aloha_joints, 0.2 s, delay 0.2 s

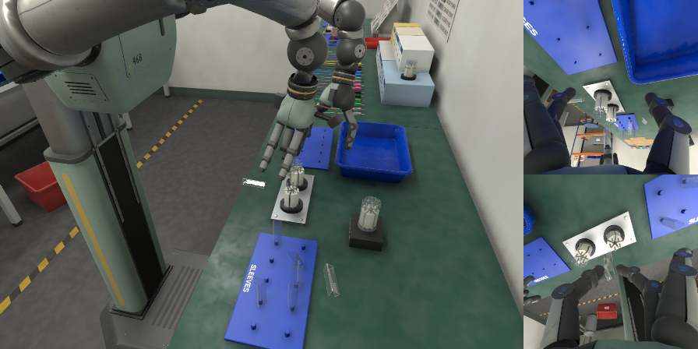R joints 111 14 -112 104 -67 21 -72, 461 -21 160, -10 2 -99, -31 -95 1, 15, tips 0 -18 145, 23 94 137, 0 15 146, -23 96 135. L joints 96 42 -107 93 -65 22 -59, 530 165 106, -15 -34 -93, 92 -39 0, 105, tips 0 62 145, 23 -102 129, 0 -61 147, -23 -102 129. Torso joints 732. Base. Camera 560 -671 568, -21 79 -58, 97 24 -3
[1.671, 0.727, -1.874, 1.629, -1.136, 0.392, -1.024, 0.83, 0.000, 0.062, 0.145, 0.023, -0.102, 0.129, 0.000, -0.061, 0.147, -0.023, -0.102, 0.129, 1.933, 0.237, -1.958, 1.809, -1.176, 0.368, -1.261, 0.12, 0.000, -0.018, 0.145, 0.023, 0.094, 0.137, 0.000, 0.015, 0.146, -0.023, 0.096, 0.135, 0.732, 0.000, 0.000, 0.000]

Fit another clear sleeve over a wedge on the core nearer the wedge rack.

[1.671, 0.727, -1.874, 1.628, -1.136, 0.392, -1.024, 0.84, 0.000, 0.063, 0.145, 0.023, -0.102, 0.129, 0.000, -0.061, 0.147, -0.023, -0.102, 0.129, 1.910, 0.144, -1.934, 1.715, -1.168, 0.392, -1.262, 0.00, 0.000, -0.017, 0.144, 0.023, 0.099, 0.132, 0.000, 0.012, 0.145, -0.023, 0.098, 0.133, 0.732, 0.000, 0.000, 0.000]
